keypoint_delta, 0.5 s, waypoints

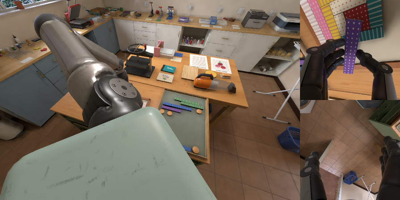R 462 285 -247, 0 100 0, -44 0 90, 126, tips 0 -75 145, 23 74 147, 0 74 147, -23 74 147. L -142 653 506, 19 97 -15, -78 24 57, 21, tips 0 21 145, 23 -18 147, 0 -18 146, -23 -19 146. Base. Head 64 52. Camera 727, 0 79 62, 100 0 0

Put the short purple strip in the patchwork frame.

R499500499501499501501499501 L382509453533494498517497533t500490497i500505498m500506498r500505499 B500500500 E500500
